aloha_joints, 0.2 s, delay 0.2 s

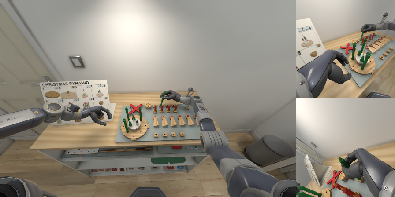R joints 16 57 -17 23 100 -71 -16, 681 -99 122, -18 97 -18, 98 18 0, 0, tips 16 42 122, 23 52 124, 6 51 123, -10 41 58, -21 40 53. L joints 77 104 -116 100 -23 31 152, 452 241 141, -15 -55 -82, -96 27 0, 31, tips 15 -24 124, 24 -70 125, 6 -70 125, -10 -40 66, -21 -39 60. Torso joints 626. Base. Camera 118 2 614, 74 0 -67, 1 -100 0
[1.339, 1.808, -2.029, 1.749, -0.409, 0.545, 2.661, 0.32, 0.015, -0.024, 0.124, 0.024, -0.070, 0.125, 0.006, -0.070, 0.125, -0.010, -0.040, 0.066, -0.021, -0.039, 0.060, 0.279, 0.987, -0.304, 0.402, 1.746, -1.240, -0.271, 0.00, 0.016, 0.042, 0.122, 0.023, 0.052, 0.124, 0.006, 0.051, 0.123, -0.010, 0.041, 0.058, -0.021, 0.040, 0.053, 0.626, 0.000, 0.000, 0.000]

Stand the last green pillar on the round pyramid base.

[1.339, 1.808, -2.029, 1.750, -0.409, 0.545, 2.661, 0.32, 0.015, -0.024, 0.124, 0.024, -0.070, 0.125, 0.006, -0.070, 0.125, -0.010, -0.041, 0.066, -0.021, -0.039, 0.060, 0.280, 0.990, -0.303, 0.398, 1.746, -1.240, -0.273, 0.04, 0.016, 0.037, 0.122, 0.023, 0.057, 0.124, 0.007, 0.057, 0.124, -0.010, 0.040, 0.060, -0.021, 0.039, 0.054, 0.626, 0.000, 0.000, 0.000]
